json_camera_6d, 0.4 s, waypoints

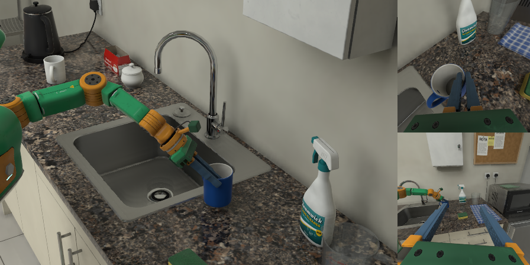R -400 125 1015, 92 -12 38, 38 57 -73, 80. L 47 126 1490, 72 66 21, -20 49 -85, 8. Camera 1859, 1 -87 -49
{"right": {"position": [-0.400, 0.125, 1.015], "rotation": [0.127, -0.814, -0.567, 0.381, 0.568, -0.730], "gripper": 0.080}, "left": {"position": [0.047, 0.126, 1.490], "rotation": [0.664, -0.566, -0.488, -0.200, 0.494, -0.846], "gripper": 0.008}}

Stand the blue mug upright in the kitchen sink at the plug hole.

{"right": {"position": [-0.402, 0.125, 1.014], "rotation": [0.126, -0.814, -0.567, 0.380, 0.567, -0.731], "gripper": 0.080}, "left": {"position": [0.042, 0.105, 1.479], "rotation": [0.661, -0.567, -0.491, -0.201, 0.497, -0.844], "gripper": 0.000}}
